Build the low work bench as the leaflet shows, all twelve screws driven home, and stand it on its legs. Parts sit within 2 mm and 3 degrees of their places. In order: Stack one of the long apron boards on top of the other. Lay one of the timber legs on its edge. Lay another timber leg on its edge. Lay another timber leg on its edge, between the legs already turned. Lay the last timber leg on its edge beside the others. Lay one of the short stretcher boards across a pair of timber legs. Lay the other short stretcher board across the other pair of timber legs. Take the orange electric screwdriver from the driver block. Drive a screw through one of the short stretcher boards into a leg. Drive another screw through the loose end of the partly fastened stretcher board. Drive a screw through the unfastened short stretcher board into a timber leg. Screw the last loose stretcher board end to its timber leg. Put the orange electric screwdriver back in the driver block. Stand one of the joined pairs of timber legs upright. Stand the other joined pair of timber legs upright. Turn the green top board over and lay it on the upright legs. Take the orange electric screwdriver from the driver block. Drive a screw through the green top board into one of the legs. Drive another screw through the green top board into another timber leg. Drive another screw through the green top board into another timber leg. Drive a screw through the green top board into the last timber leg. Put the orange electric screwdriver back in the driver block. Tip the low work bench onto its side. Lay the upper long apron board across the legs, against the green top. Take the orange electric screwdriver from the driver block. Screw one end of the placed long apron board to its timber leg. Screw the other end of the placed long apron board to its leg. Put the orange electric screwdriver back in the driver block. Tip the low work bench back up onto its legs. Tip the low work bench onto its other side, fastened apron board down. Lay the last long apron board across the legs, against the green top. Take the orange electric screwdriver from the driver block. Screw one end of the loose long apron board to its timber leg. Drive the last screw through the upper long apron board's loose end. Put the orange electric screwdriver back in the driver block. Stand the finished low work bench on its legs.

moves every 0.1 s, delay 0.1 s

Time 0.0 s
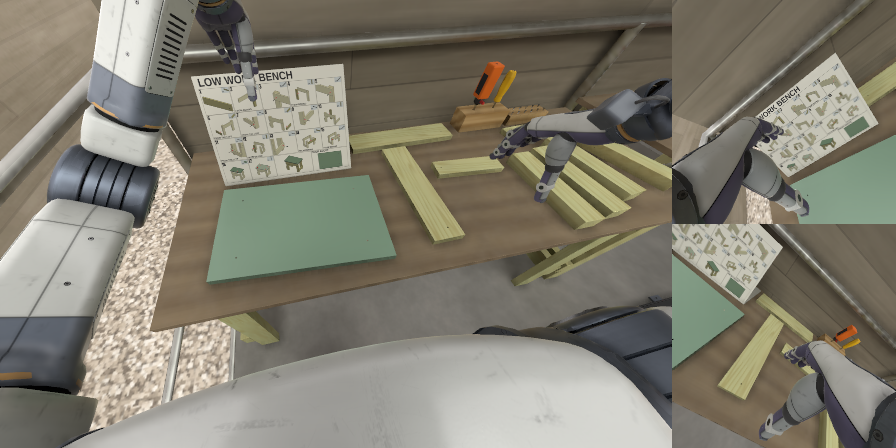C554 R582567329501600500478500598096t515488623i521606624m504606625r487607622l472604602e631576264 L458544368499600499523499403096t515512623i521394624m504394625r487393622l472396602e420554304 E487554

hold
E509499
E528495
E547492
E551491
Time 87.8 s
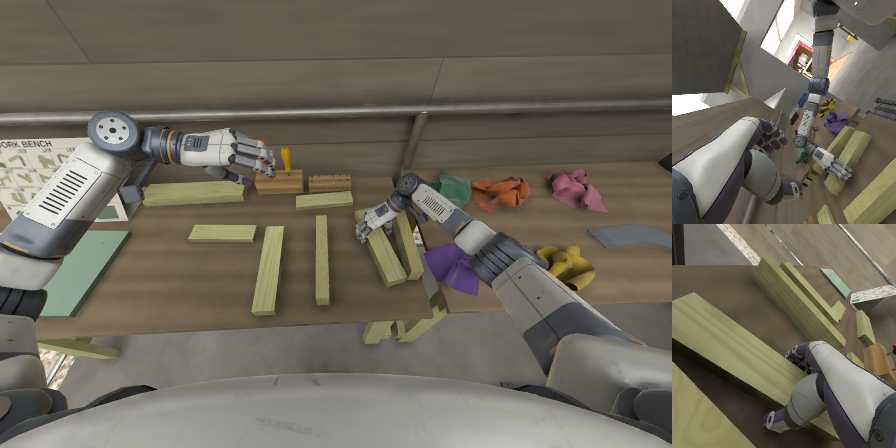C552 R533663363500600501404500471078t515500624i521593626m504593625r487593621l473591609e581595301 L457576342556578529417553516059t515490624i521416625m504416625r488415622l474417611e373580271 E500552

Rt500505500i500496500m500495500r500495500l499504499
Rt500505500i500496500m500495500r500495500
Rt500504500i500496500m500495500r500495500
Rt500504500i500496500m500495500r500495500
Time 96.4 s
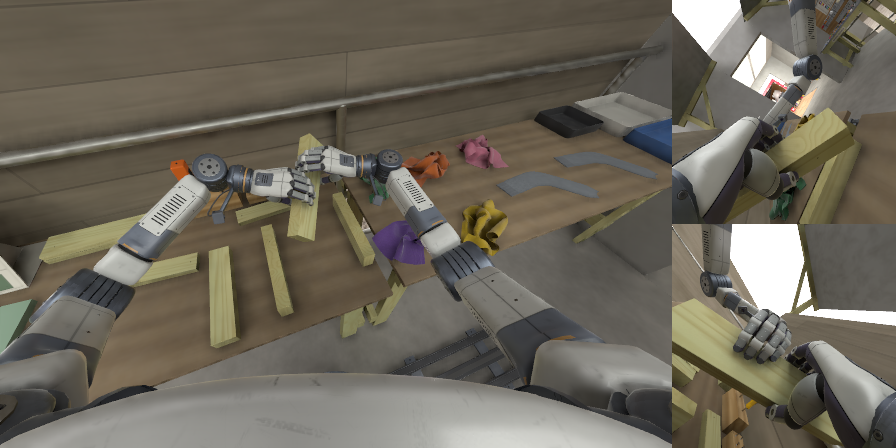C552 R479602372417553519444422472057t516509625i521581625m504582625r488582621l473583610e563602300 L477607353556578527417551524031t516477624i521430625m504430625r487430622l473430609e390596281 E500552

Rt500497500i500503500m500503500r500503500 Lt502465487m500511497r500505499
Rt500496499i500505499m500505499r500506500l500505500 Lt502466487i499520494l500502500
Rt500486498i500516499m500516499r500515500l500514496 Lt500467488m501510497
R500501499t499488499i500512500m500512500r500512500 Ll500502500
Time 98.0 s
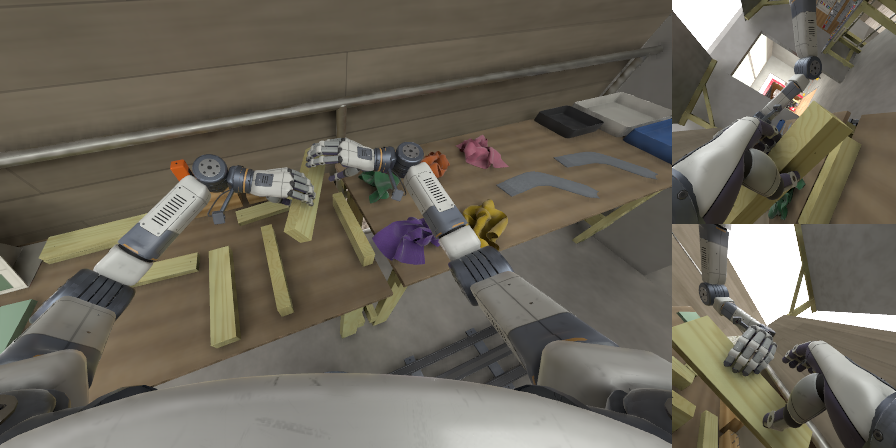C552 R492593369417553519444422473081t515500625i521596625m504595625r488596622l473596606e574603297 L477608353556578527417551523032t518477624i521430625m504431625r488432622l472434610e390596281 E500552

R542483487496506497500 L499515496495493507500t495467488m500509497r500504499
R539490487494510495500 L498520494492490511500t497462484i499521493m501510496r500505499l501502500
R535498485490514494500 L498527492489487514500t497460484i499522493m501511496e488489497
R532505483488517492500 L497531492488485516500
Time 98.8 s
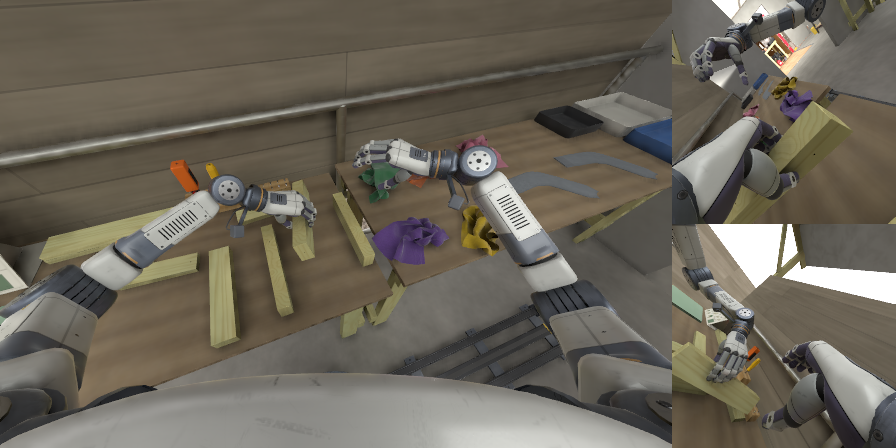C552 R520589358434569529430429508082t515499625i521596625m504595625r488596622l473596606e608600277 L474626349524596517404526488032t516477624i521430625m504431625r488432622l473433609e386592281 E500552

R532509485487520492500e540469471 L499534494491488512500
R532507485487519492500 L501535495493491510500
R532507485487519491500 L502531497496495506500r501506498
R532509484487520491500 L501526499t497465487l502502499
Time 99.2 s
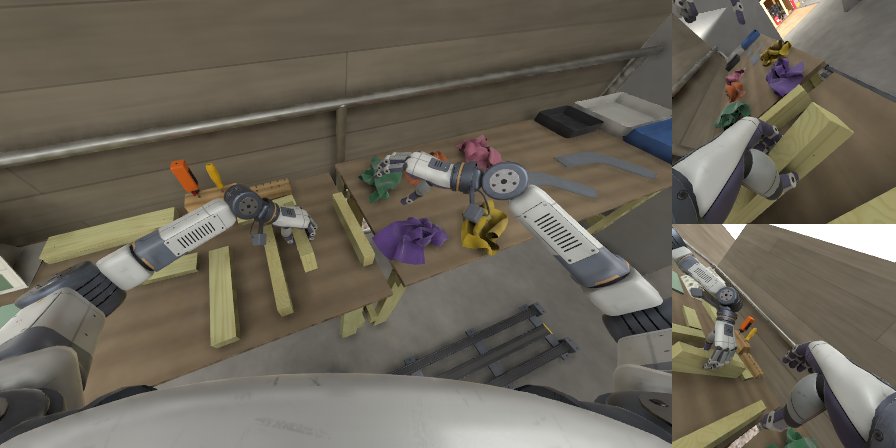C552 R533593352452582532428443540082t515499625i521596625m504595625r488596622l473596606e624588266 L472641346503600503406504468032t515478624i521431625m504431625r487432622l473433609e389593283 E500552

R533510483486520491500 L500519499
R532510483486520491500 L499513499i499519494m500509497r500504499l500502500
R532510484487520491500 L499506500l499501500
R532511484487520491500 Lt499462485i500519494
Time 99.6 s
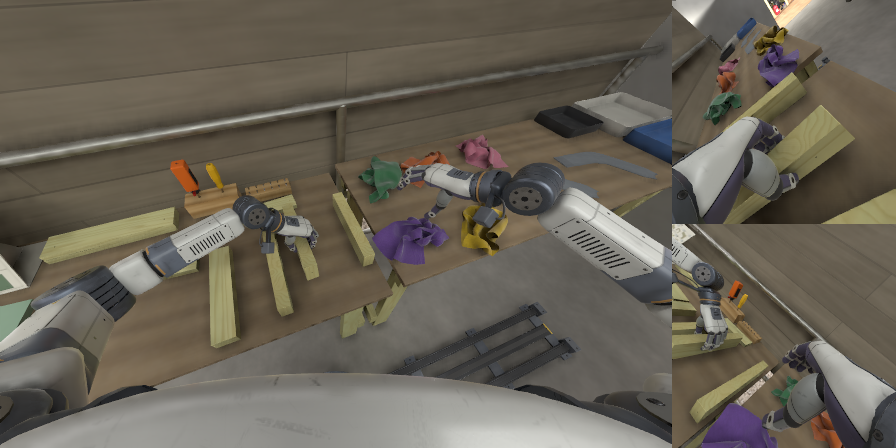C552 R549598344474593525439464570082t515499625i521596625m504595625r488596622l473596606e632577257 L473651345499600501406500465032t515478624i521431625m504431625r488432622l474432609e391596282 E500552

R532511484486520491500 Lt499463486m501509497
R531511485486519491500
R527509487488518492500 Lt499464486
R523508488490515493500
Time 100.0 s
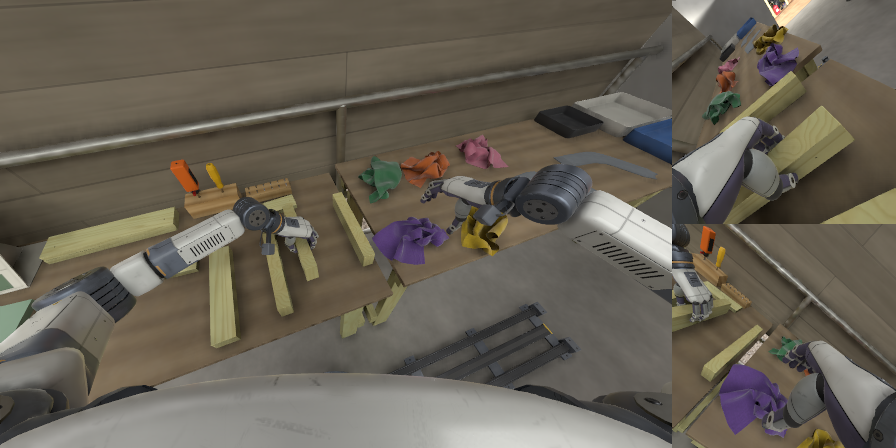C552 R561602338489598514456483588082t515499625i521596625m504595625r488596622l473596606e636570252 L472652345499600501406500465032t514478624i521431625m504431625r487431622l473432609e391596282 E500552

R516505491492511494500
R511503494495507496500
R505501498497503498500 Lt501460484i499521494m501510497r501505499l499502500
R502500499499501499500 Lt501459483i499521493
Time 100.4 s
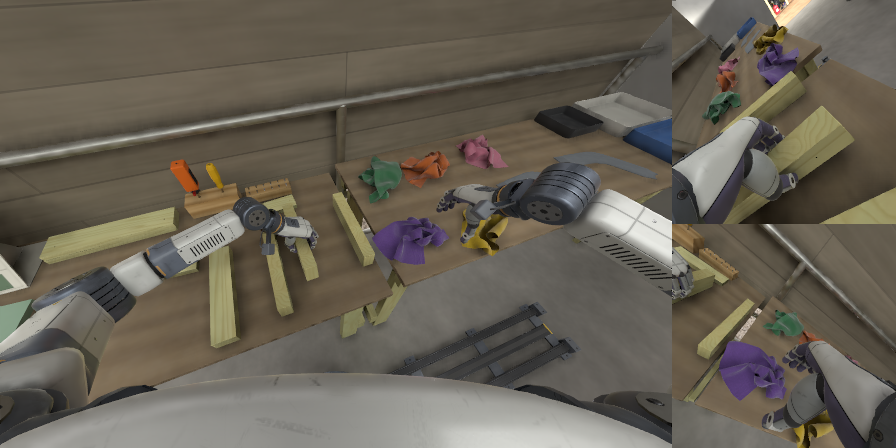C552 R570605334500600502474498596082t515499625i521596625m504595625r488596622l473596606e636568252 L472652345499600501407500464032t514478624i521431625m504431625r487431622l474432609e391596282 E500552

Lt501460484
Lt501463486i499520494
Lt500464487i499519494m500509497l499503500
Lt500466487i499518494r500504499
Lt500466488m500508497
Lt500467489i500517495
L500499500t502461485i500520494m501509497r500505499l499503500
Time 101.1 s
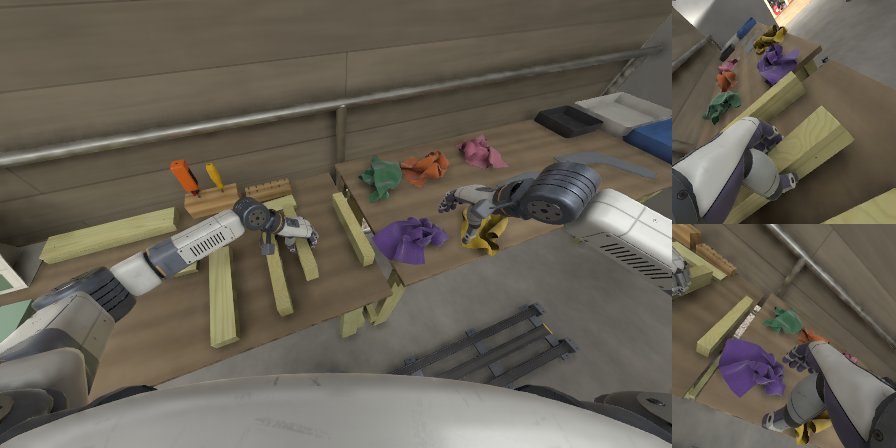C552 R570605334501600501475499597082t515499625i521596625m504595625r488596622l473596606e636568252 L472652345499600501406500465032t514478624i520431625m504431625r488431622l473432609e391596282 E500552

hold
Lt501463486
Li500519494l500504499
Lt501464487
L500502499501500501500
L501506498505501502500t501465488i499518495m500508498l500503500
L501511497508502502500
L500513496508502502500
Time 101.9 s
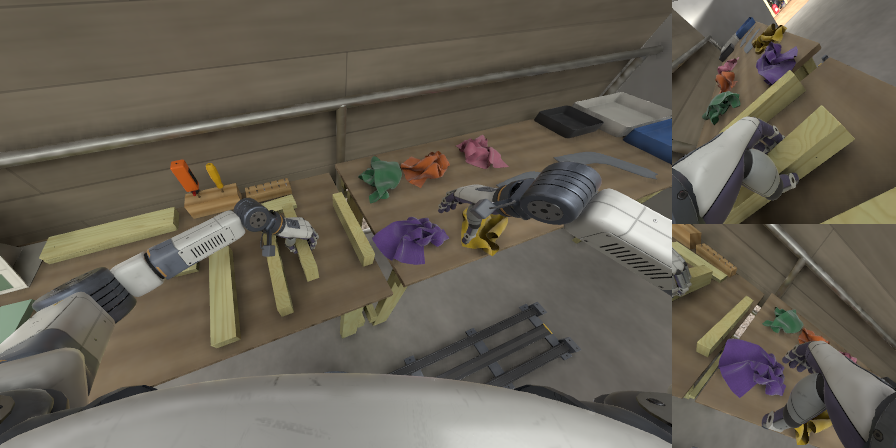C552 R570605334501600501475499597082t515499625i521596625m504595625r488596622l473596606e636568252 L473653345498600504406500465032t515478624i521431626m504431625r487432622l472433609e391597281 E500552

L500512496506501502500t500467488
L500508498t500468489i500517495
L501504499m500507498r500504499
Lt501463486i500519494m500509497
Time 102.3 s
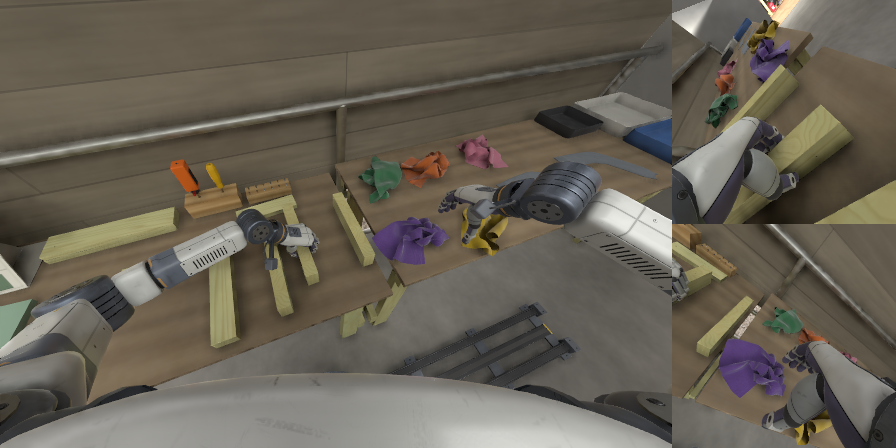C552 R570605334501600501475499597082t515499625i521596625m504595625r488596622l473596606e636568252 L473658344496599513406500467032t515478624i521431626m504431625r487432622l472433610e390599279 E500552

Lt501462485i499520493r501505499
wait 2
Lt502460483i500521493m501509497l501503499
Lt502459483i500522493m501510497
hold
Lt502458483l500502500
Lt502461484i500520493m500509497
L500500501t501463486i500519494m500508497
Lt501465487i500518494r500504499
Lt501466488i500518495m501507498
L500501502
hold
Lt500467488i499517495
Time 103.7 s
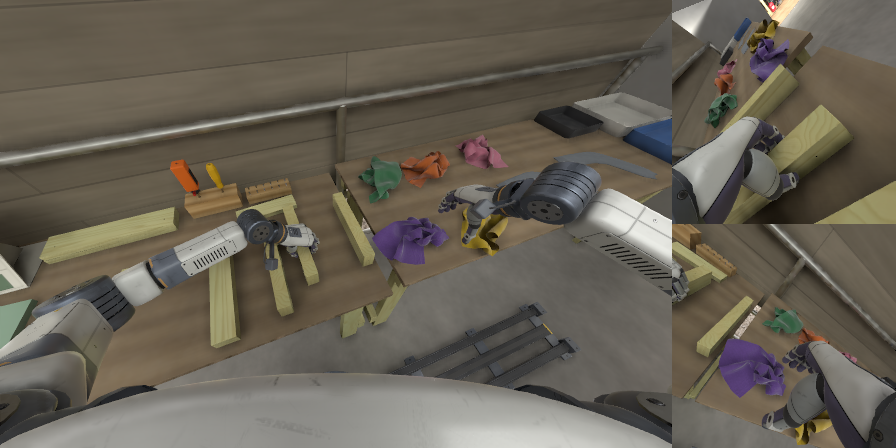C552 R570605334501600501475499597082t515499625i521596625m504595625r488596622l473596606e636568252 L473658344496599513406500467032t515478624i521431626m504431625r488432622l472433609e391599279 E500552

Lm500507498
Lt501462486i499520494m500509498
Lt502459483i499522493m500510497r500505499l501503500
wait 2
L499500501500501500500t501461484i499521493m500509497l500503499
L499499502500502500500
L499500502500503500500
L500501502
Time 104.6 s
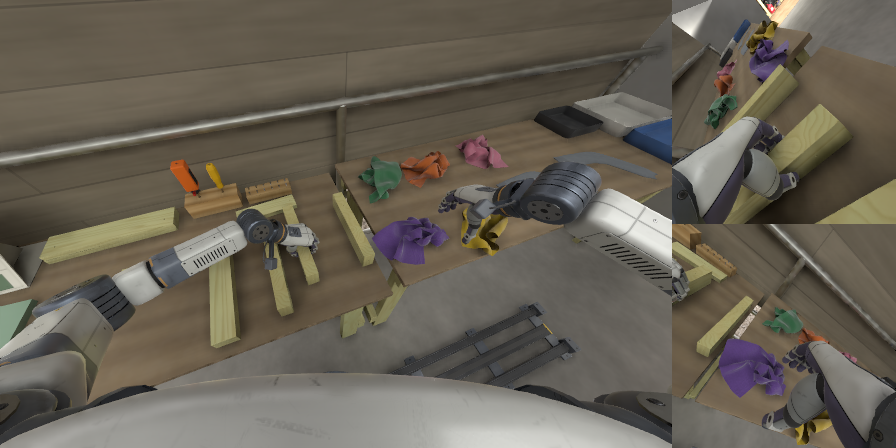C552 R570605334501600501475499597082t515499625i521596625m504595625r488596622l473596606e636568252 L472658345496599513405500468032t516478624i521431626m504431625r487432622l473434609e390599279 E500552

hold
L501501501500501500500
hold
hold
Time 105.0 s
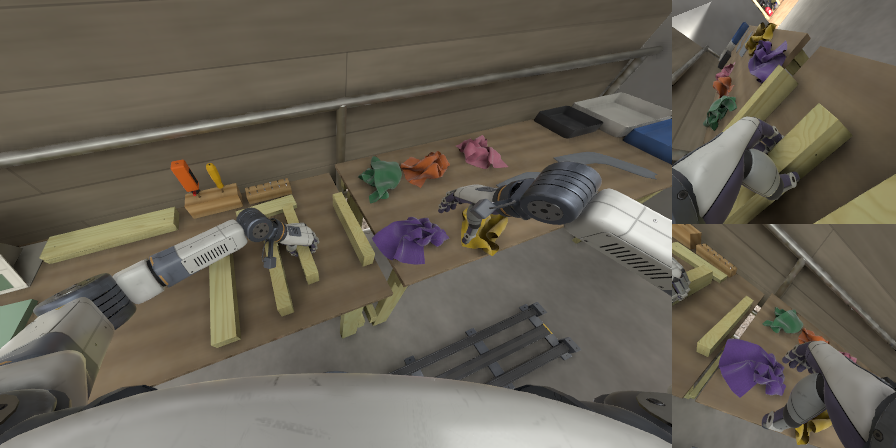C552 R570605334501600501475499597082t515499625i521596625m504595625r488596622l473596606e636568252 L472658346496599513405500470032t516478624i521431626m503431625r487433622l473434609e391598280 E500552

hold
L500500500
L500499499
L500500498
L501501498
hold
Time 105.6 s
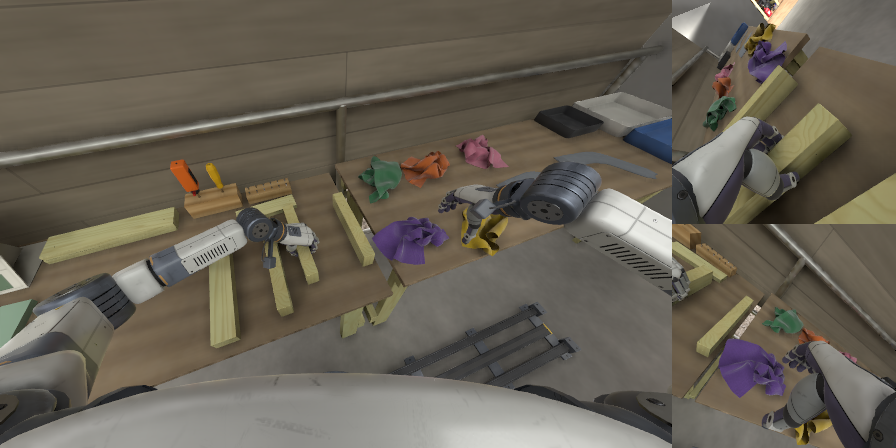C552 R570605334501600501475500597082t515499625i521596625m504595625r488596622l473596606e636568252 L472658345496599513404500471032t516477624i521430626m503431625r487433622l472434609e391598280 E500552

Lt499462485l501501500
L500501499
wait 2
Lt499480495i500511498m501505499r500503499l500501500
Lt501500500i500501500m500501500r500501500l500501500
Lt500502500i500498500m500498500r500498500l500498500
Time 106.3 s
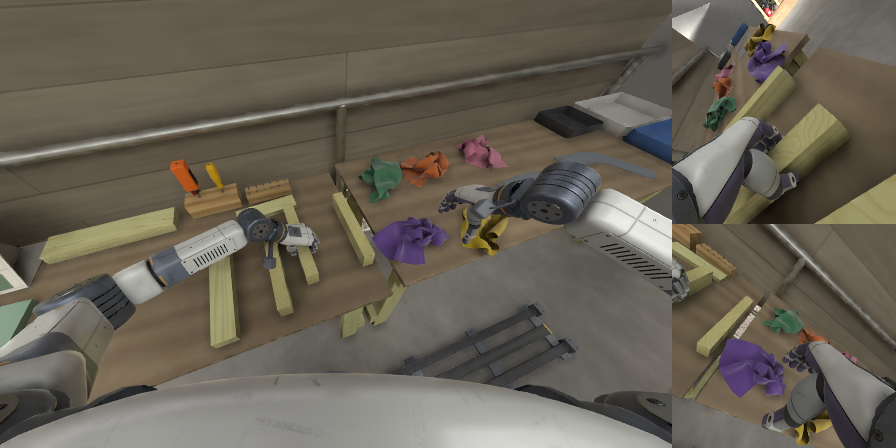C552 R570605334501600501475499597082t515499625i521596625m504595625r488596622l473596606e636568252 L473658345496599513404500470032t516478624i520430626m503431625r487432622l473433609e391598280 E500552

Lt500503500i500496500m500496500r500496500l500495500
Lt500509500i500490500m500489500r500488500l500485500
Lt499508500i500491500l500488500
Lt499504500i500496500m500495500l500492500
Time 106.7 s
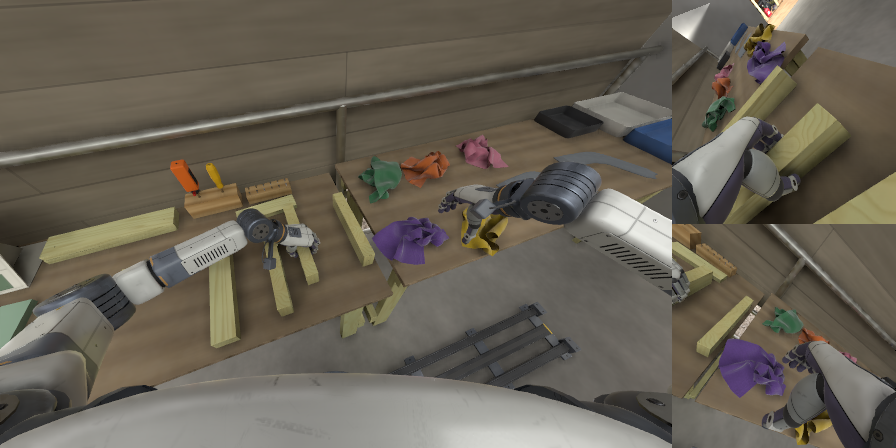C552 R570605334501600501475499597082t515499625i521596625m504595625r488596622l473596606e636568252 L473658345496599513404500471042t516483624i520425626m503426625r487427622l472427610e391598280 E500552

Lt499499500
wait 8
L500501500
hold
hold
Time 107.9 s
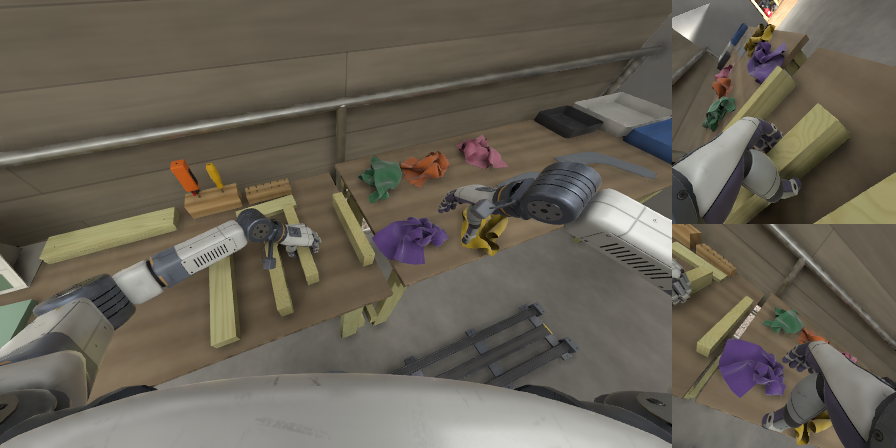C552 R570605334501600501475499597082t515499625i521596625m504595625r488596622l473596606e636568252 L473658345496599513404500471050t515486625i520421626m503421625r487420622l472419610e391598280 E500552

hold
L500499499497497499500
L500499500494495498500
L497498507492494498500
L493498517492494498500
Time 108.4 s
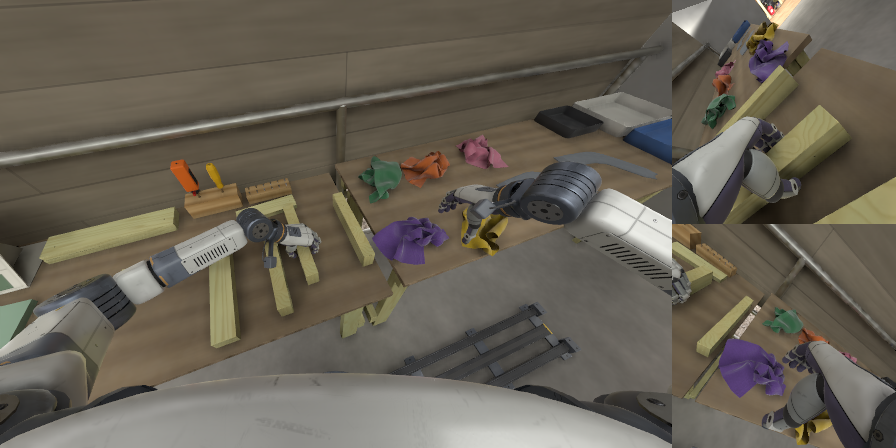C552 R570605334501600501475499597082t515499625i521596625m504595625r488596622l473596606e636568252 L473658344497600509405500467050t515486625i520421626m503421625r487420622l472419610e391599280 E500552

L488497529494496498500
L485498537
L482498543
L483500543
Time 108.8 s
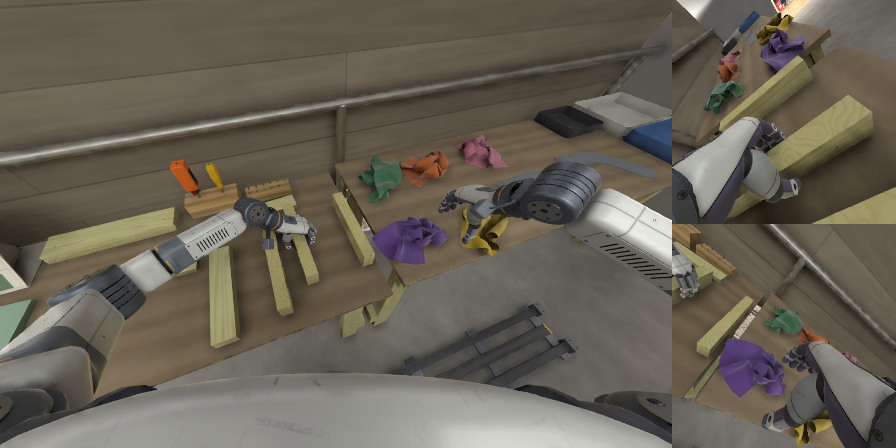C552 R570605334501600501475499597082t515499625i521596625m504595625r488596622l473596606e636568252 L469657352499600501407500462050t515486625i520421626m503421625r487420622l472419610e395597285 E500552

L483501544
L485501542
L488500533
L492499522
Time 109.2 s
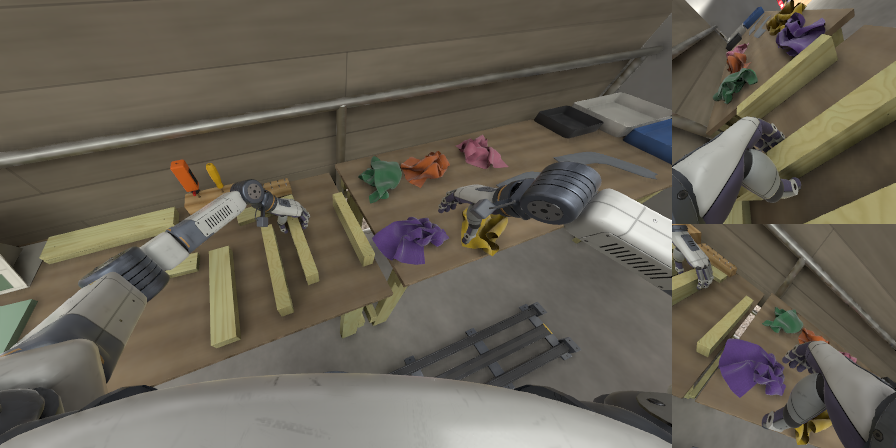C552 R570605334501600501475499597082t515499625i521596625m504595625r488596622l473596606e636568252 L461657372500600500407500462050t515486625i520421626m503421625r487420622l472419610e404596293 E500552

L495500511
hold
hold
hold
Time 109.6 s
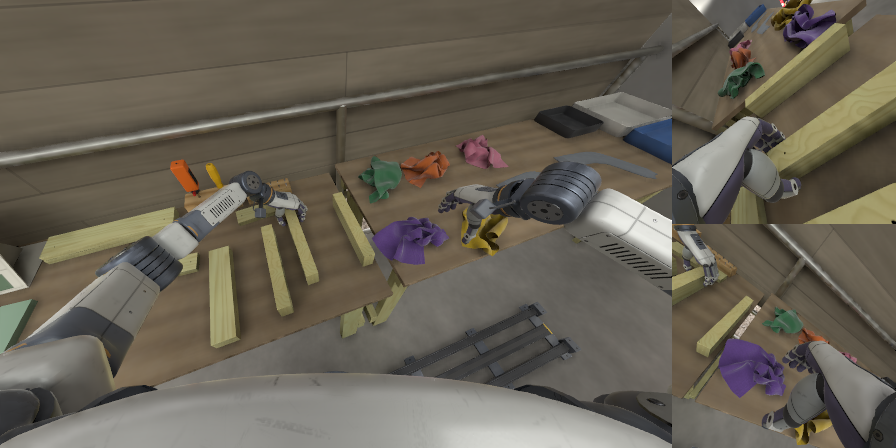C552 R570605334501600501475499597082t515499625i521596625m504595625r488596622l473596606e636568252 L459657378500600501407500462050t515486625i520421626m503421625r487420622l472419610e408594297 E500552

hold
L503500501
L505500502e502497503
L506500502
L505501502
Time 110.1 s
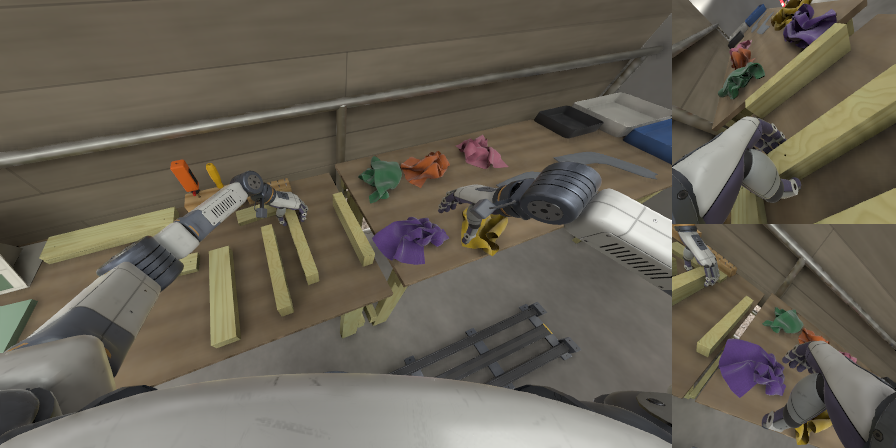C552 R570605334501600501475499597082t515499625i521596625m504595625r488596622l473596606e636568252 L460657378500600501407500462050t515486625i520421626m503421625r487420622l472419610e408594298 E500552

L504501501
hold
hold
Lt501498500
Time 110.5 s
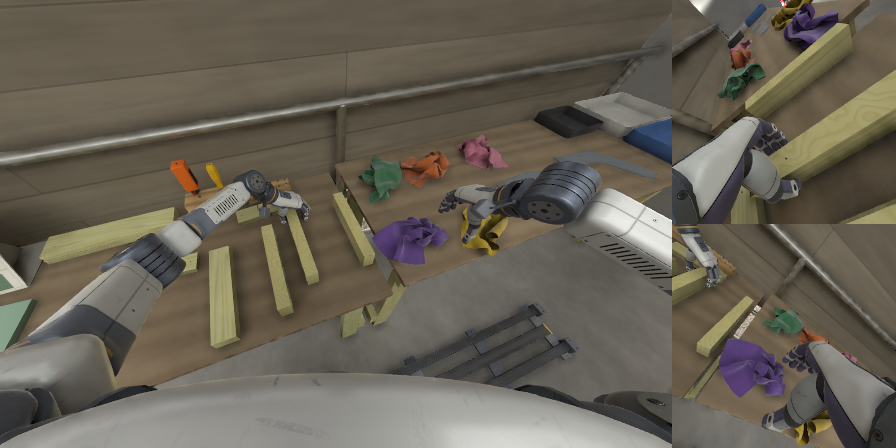C552 R570605334501600501475499597082t515499625i521596625m504595625r488596622l473596606e636568252 L462657379499600501407500462051t515487625i520421626m503421625r487420622l472419610e409594298 E500552

hold
Lt501497500
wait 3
L501500500
hold
hold
Lt501497499
hold
hold
Lt500499500
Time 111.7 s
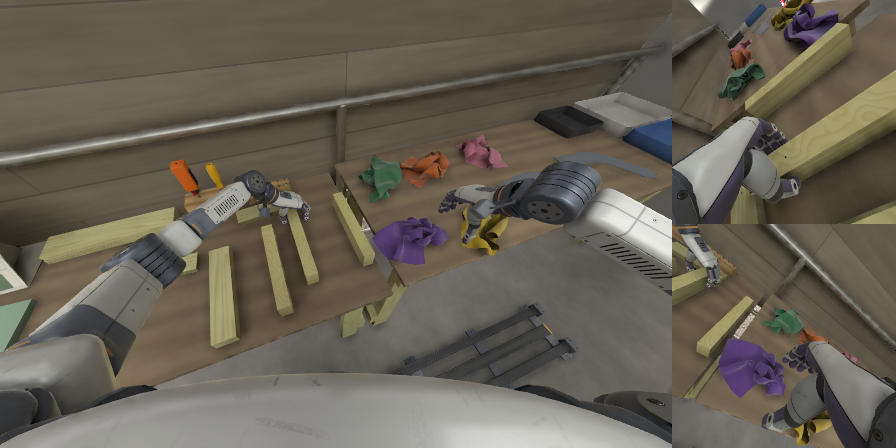C552 R570605334501600501475499597082t515499625i521596625m504595625r488596622l473596606e636568252 L462657379499600501407500462048t516484624i520421626m503421625r487420622l472419610e409594298 E500552

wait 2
L497500499
L495500498t499500500
L493500497
L493500497t500501501
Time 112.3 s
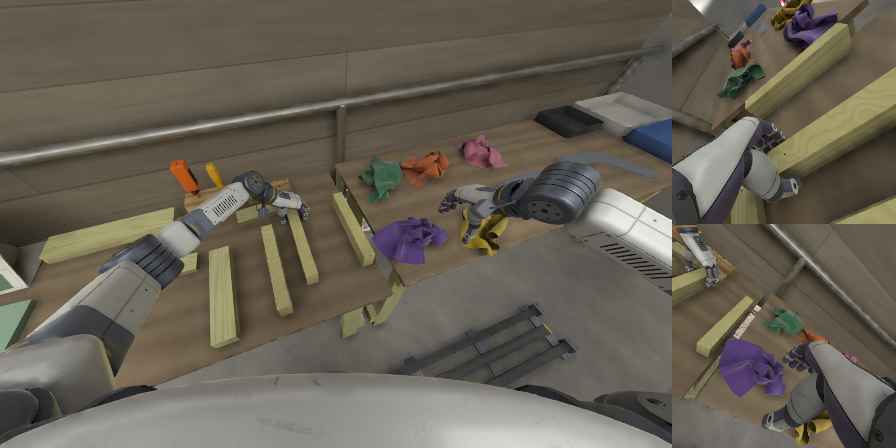C552 R570605334501600501475499597082t515499625i521596625m504595625r488596622l473596606e636568252 L461657378499600501407500462048t515484624i520421626m503421625r487420622l472419610e408594298 E500552

hold
Lt500501500
hold
hold
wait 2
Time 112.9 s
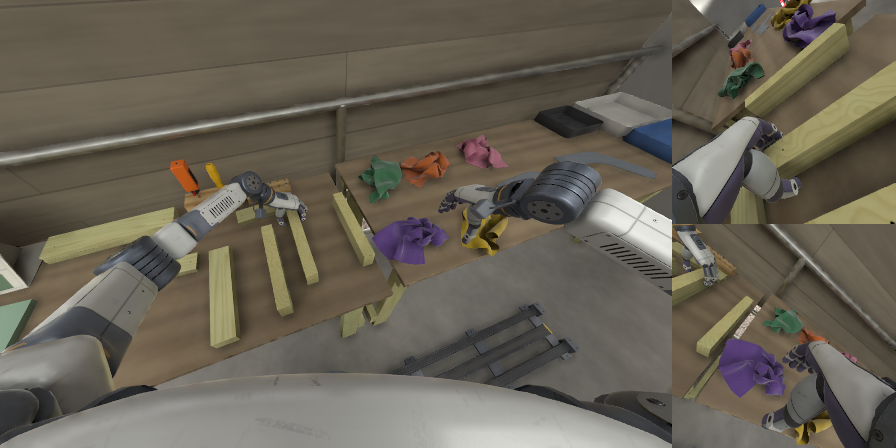C552 R570605334501600501475499597082t515499625i521596625m504595625r488596622l473596606e636568252 L459657377499600501407500462050t515485624i520421626m503420625r487420622l472419610e407594297 E500552

hold
L499500500
L498500499
hold
Lm501501500
hold
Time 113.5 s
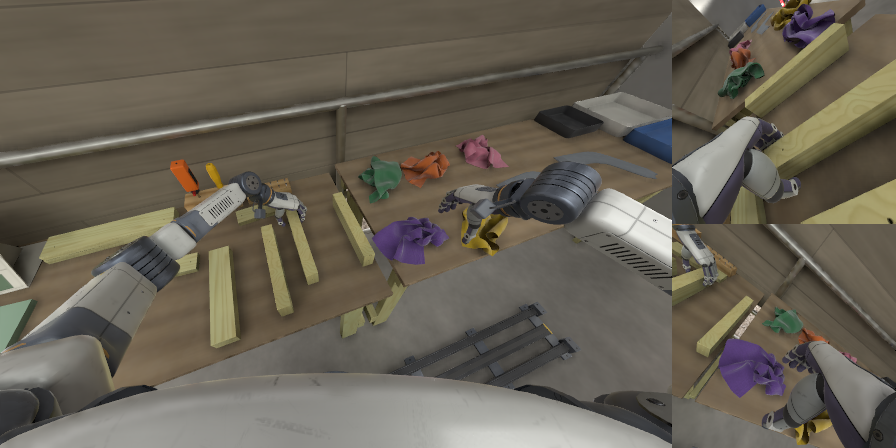C552 R570605334501600501475499597082t515499625i521596625m504595625r488596622l473596606e636568252 L459657377499600501407500462050t515485624i520421626m503420626r487420622l472419610e407594297 E500552

Li501501499
hold
hold
Lm500501499
hold
hold
L499500500
hold
hold
L499500500m499501500
hold
hold
Li499500501m500501501
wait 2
L502500499
L505500497
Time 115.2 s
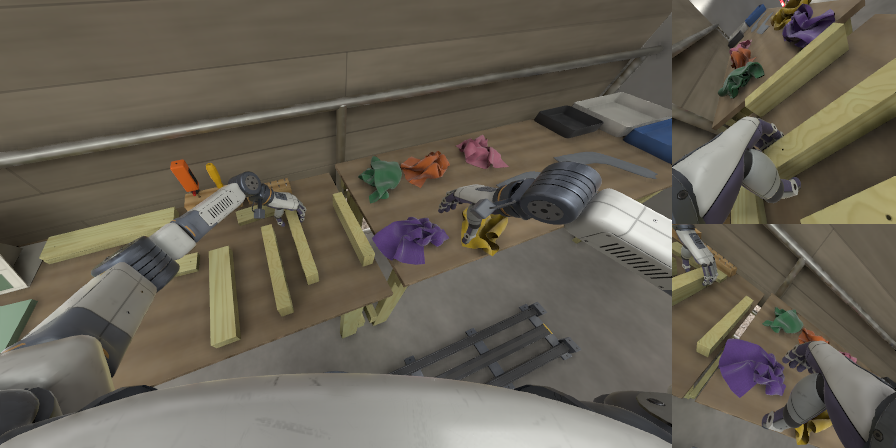C552 R570605334501600501475499597082t515499625i521596625m504595625r488596622l473596606e636568252 L458657377499600501407500462050t515485624i521421626m504421626r487420622l472419610e406594297 E500552

L509501488500501501500
L512500478m500499499
L515500466
L517500458
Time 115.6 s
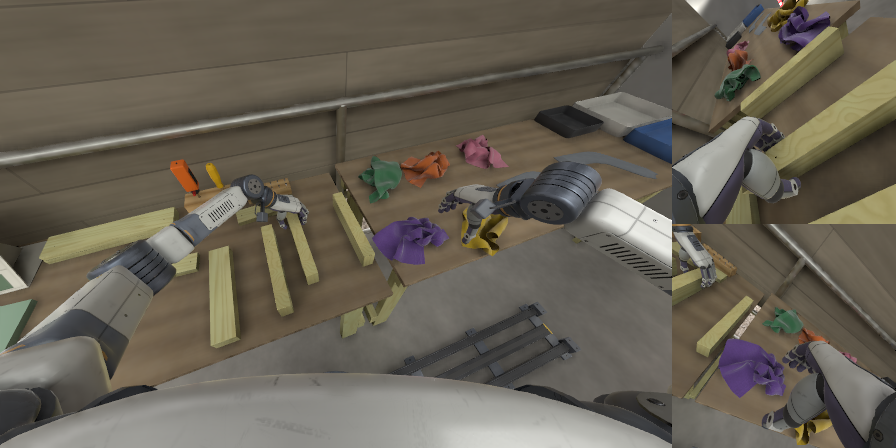C552 R570605334501600501475499597082t515499625i521596625m504595625r488596622l473596606e636568252 L461657373498600501407499463049t515485624i521421626m504422626r487420622l472419610e404595294 E500552

L518500454
L518500453e479502480
L518501455
L518500456
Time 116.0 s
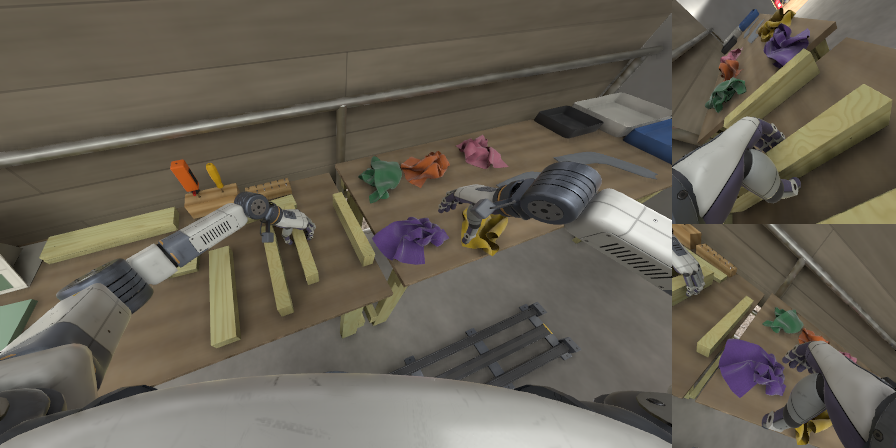C552 R570605334501600501475499597082t515499625i521596625m504595625r488596622l473596606e636568252 L469657355498600501407499463050t515485624i521421626m504421625r487420622l472419610e395597286 E500552

L518500456
L516499458
L513500466
L509500476
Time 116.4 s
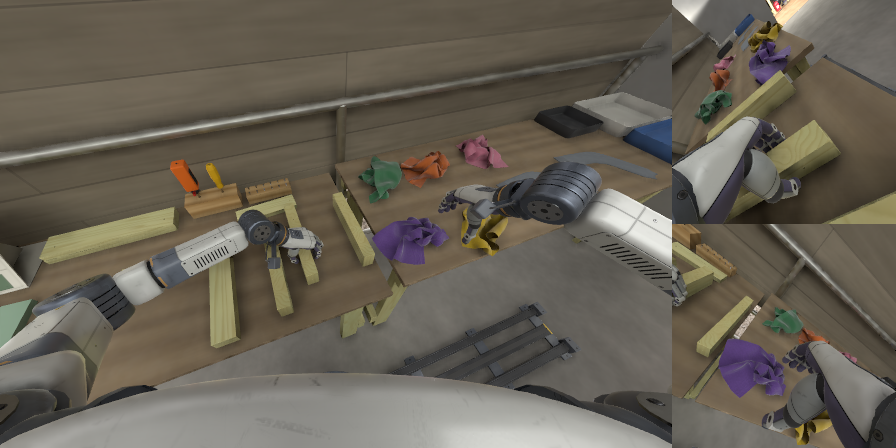C552 R570605334501600501475499597082t515499625i521596625m504595625r488596622l473596606e636568252 L475657339498600501407499463050t515485624i521421626m504421625r487420622l472419610e390599279 E500552

L505500488
hold
hold
hold
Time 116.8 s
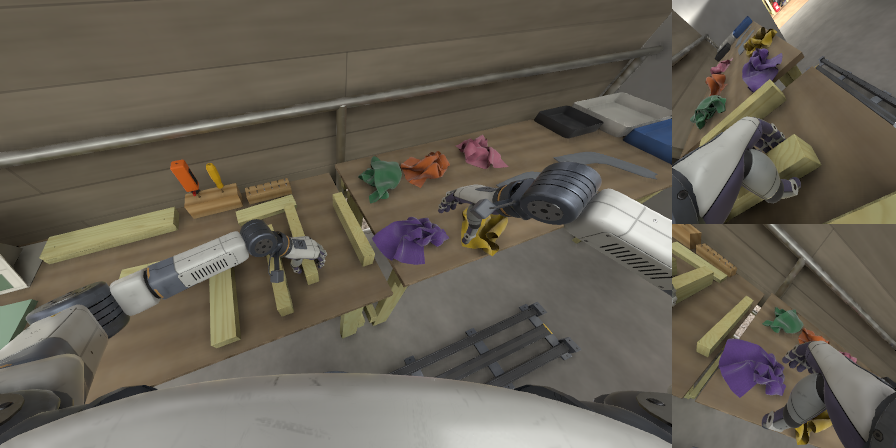C552 R570605334501600501475499597082t515499625i521596625m504595625r488596622l473596606e636568252 L478657331499600501407499463050t515485624i521421626m504421625r487420622l472419610e389600276 E500552

L498499499
L496499498
L494500498
L494500499
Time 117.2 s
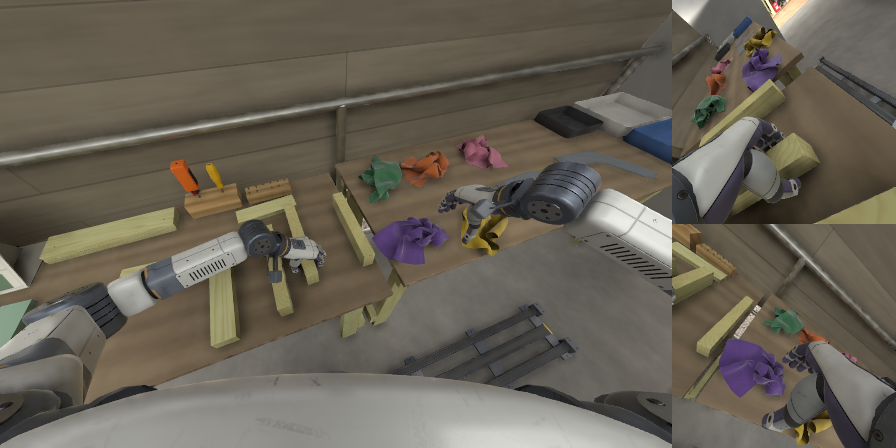C552 R570605334501600501475499597082t515499625i521596625m504595625r488596622l473596606e636568252 L477657330499600501407499463050t515485624i521421626m504421625r487420622l472419610e388599276 E500552

L496500499
Li501500499
hold
hold
Li500501500m501501501
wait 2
L501497500t500503500i500497500m500498500r500497499l500497500
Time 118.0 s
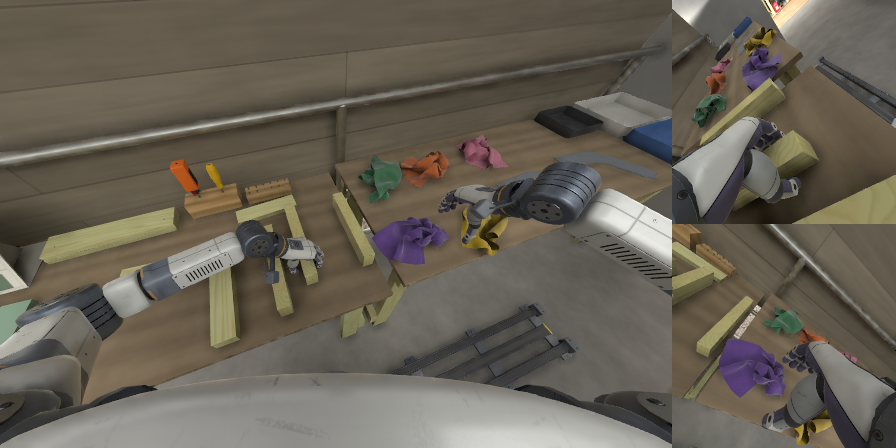C552 R570605334501600501475499597082t515499625i521596625m504595625r488596622l473596606e636568252 L476657330499600501407499463050t515485624i521420625m504420626r487420622l472419610e387599275 E500552

L501492500m500497499
L500484500
L499478500
L500471499
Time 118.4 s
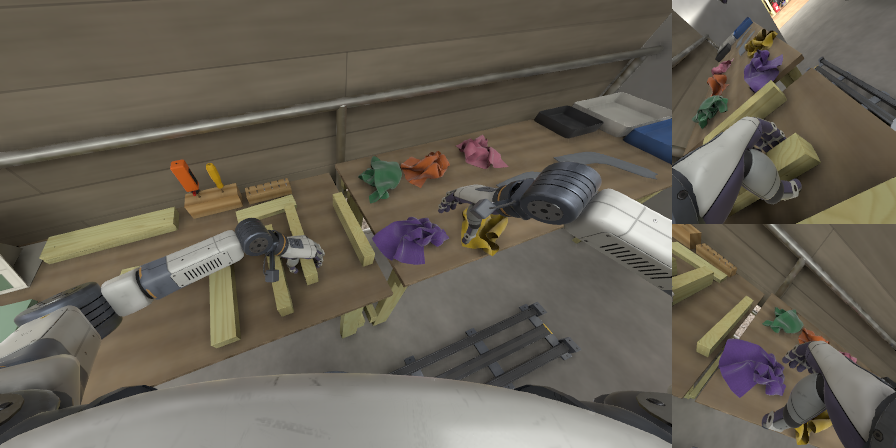C552 R570605334501600501475499597082t515499625i521596625m504595625r488596622l473596606e636568252 L476654330499600501407499463055t515488624i521418625m504418625r487417621l472416609e387598276 E500552

L500466499
L501464501
L501468502
L501476502
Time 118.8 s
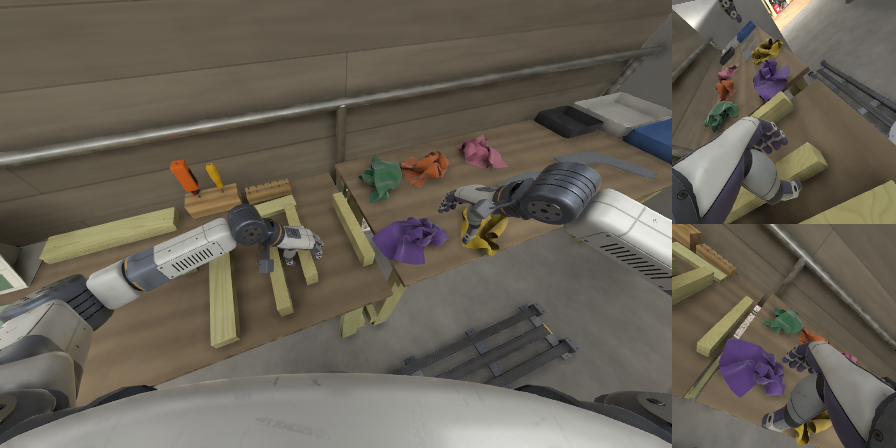C552 R570605334501600501475499597082t515499625i521596625m504595625r488596622l473596606e636568252 L476641330499600501407499463055t515488624i521418625m504417625r487417621l472416609e385594278 E500552

L500484501
L500492500
hold
hold
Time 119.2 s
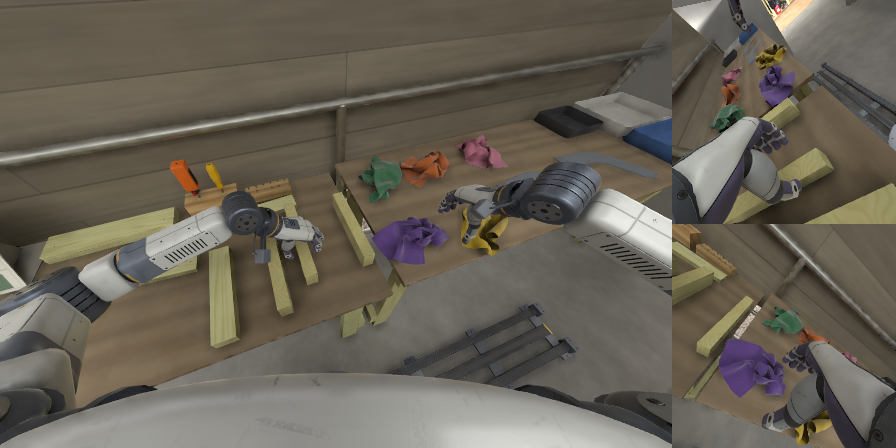C552 R570605334501600501475499597082t515499625i521596625m504595625r488596622l473596606e636568252 L476634330499600501407499463056t515488624i521418625m504417625r487417621l472416609e384591279 E500552

hold
B500501503
B500503513
B498505527
B497507541
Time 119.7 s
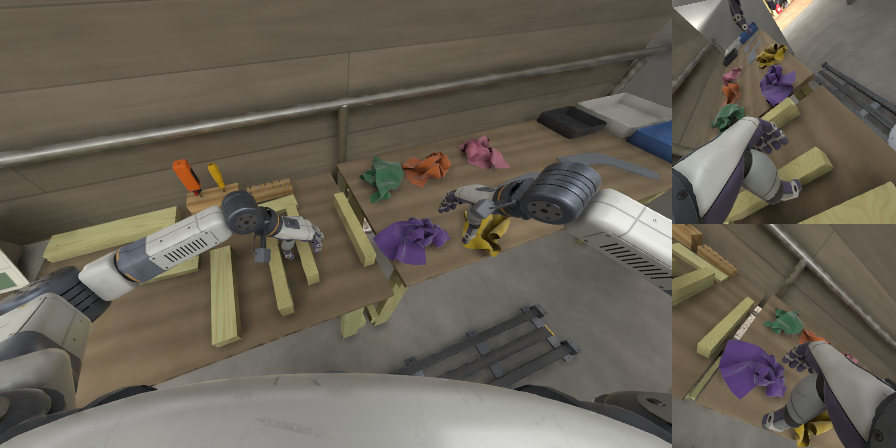C552 R570605334501600501475499597082t515499625i521596625m504595625r488596622l473596606e636568252 L476633331498600501407499463056t515488624i521418625m504417625r487417621l472416609e384591280 E500552

B497510553
B497512562
B497514570
B497515574
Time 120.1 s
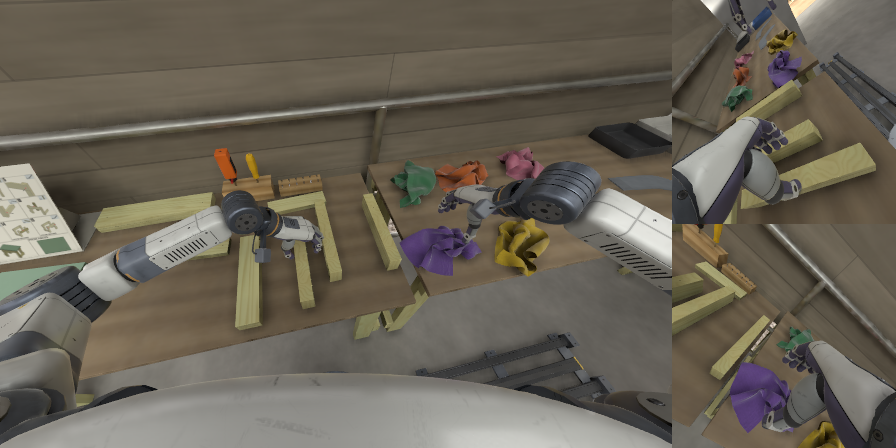C552 R570605334501600501475500597082t515499625i521596625m504595625r488596622l473596606e636568252 L476634331498600501407499463056t515488624i521418625m504417625r487417621l472416609e384591279 E500552

B497515575
B499515573
B500514568
B500512560
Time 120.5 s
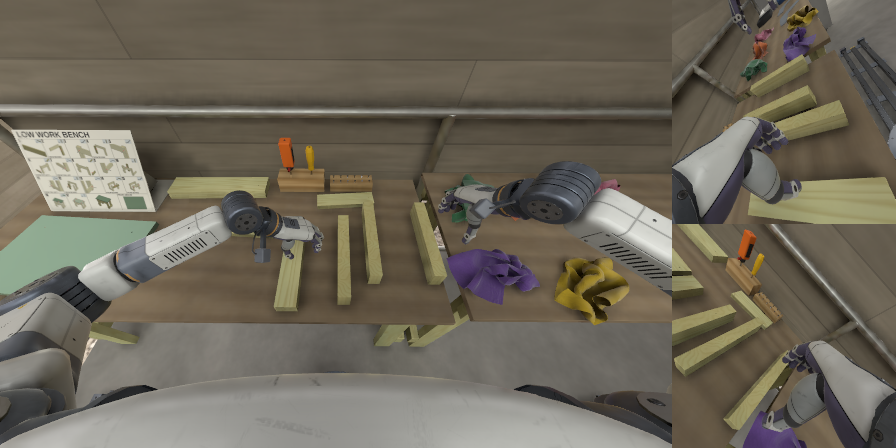C552 R570605334501600501475500597082t515499625i521596625m504595625r488596622l473596606e635568256 L476634330499600501407499463056t515488624i521418625m504417625r487417621l472416609e382591276 E500552

B501509551
B501507539
B501505525
B501502511
